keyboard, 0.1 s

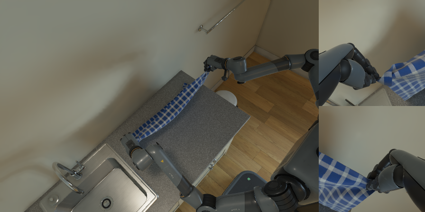R 170 1031 837, -26 94 24, -69 -35 63, 0, tips 15 41 125, 24 51 125, 6 53 126, -13 47 121. L -259 1053 417, -22 93 30, 57 37 -74, 0, tips 13 -44 123, 23 -47 124, 6 -51 126, -13 -47 121. Camera 2276, -9 86 50, 99 11 0

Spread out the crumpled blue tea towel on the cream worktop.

R> d11 f18 s11 l1 L> d10 f16 s10 k1
